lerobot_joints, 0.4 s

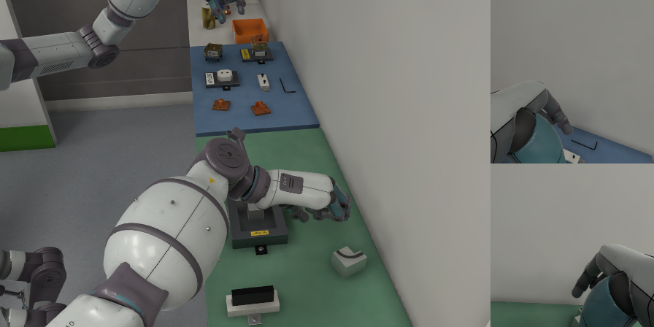R joints 133 78 -98 126 33 -70 102, 756 -401 98, 46 8 -88, 73 -59 33, 37, tips 22 18 153, 22 97 154, 9 54 93. L joints 101 41 -26 110 49 -102 71, 810 241 269, 24 -42 -87, -90 -44 -3, 34, tips 21 -21 153, 21 -95 154, 8 -55 93. Torso joints 280. Camera 392 -910 718, 29 72 -63, 93 -37 0
{"right_j1.pos": 133.4, "right_j2.pos": 77.5, "right_j3.pos": -97.8, "right_j4.pos": 125.8, "right_j5.pos": 32.7, "right_j6.pos": -70.4, "right_j7.pos": 102.3, "right_grip.pos": 31, "right_thumb_x.pos": 21.7, "right_thumb_y.pos": 18.5, "right_thumb_z.pos": 153.3, "right_index_x.pos": 21.6, "right_index_y.pos": 96.9, "right_index_z.pos": 154.3, "right_middle_x.pos": 8.7, "right_middle_y.pos": 54.0, "right_middle_z.pos": 92.6, "left_j1.pos": 100.7, "left_j2.pos": 41.3, "left_j3.pos": -25.8, "left_j4.pos": 109.7, "left_j5.pos": 49.4, "left_j6.pos": -101.6, "left_j7.pos": 71.3, "left_grip.pos": 29, "left_thumb_x.pos": 21.1, "left_thumb_y.pos": -20.6, "left_thumb_z.pos": 152.8, "left_index_x.pos": 21.5, "left_index_y.pos": -95.4, "left_index_z.pos": 154.1, "left_middle_x.pos": 8.4, "left_middle_y.pos": -54.6, "left_middle_z.pos": 92.9, "t1.pos": 279.8}

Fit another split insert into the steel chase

{"right_j1.pos": 131.5, "right_j2.pos": 74.1, "right_j3.pos": -98.3, "right_j4.pos": 122.2, "right_j5.pos": 31.4, "right_j6.pos": -84.1, "right_j7.pos": 134.0, "right_grip.pos": 31, "right_thumb_x.pos": 21.7, "right_thumb_y.pos": 18.6, "right_thumb_z.pos": 153.3, "right_index_x.pos": 21.6, "right_index_y.pos": 97.0, "right_index_z.pos": 154.3, "right_middle_x.pos": 8.7, "right_middle_y.pos": 53.8, "right_middle_z.pos": 91.9, "left_j1.pos": 101.1, "left_j2.pos": 41.2, "left_j3.pos": -25.8, "left_j4.pos": 109.6, "left_j5.pos": 49.5, "left_j6.pos": -101.8, "left_j7.pos": 71.3, "left_grip.pos": 29, "left_thumb_x.pos": 21.0, "left_thumb_y.pos": -20.5, "left_thumb_z.pos": 152.8, "left_index_x.pos": 21.6, "left_index_y.pos": -96.1, "left_index_z.pos": 154.1, "left_middle_x.pos": 8.6, "left_middle_y.pos": -54.7, "left_middle_z.pos": 92.6, "t1.pos": 277.4}
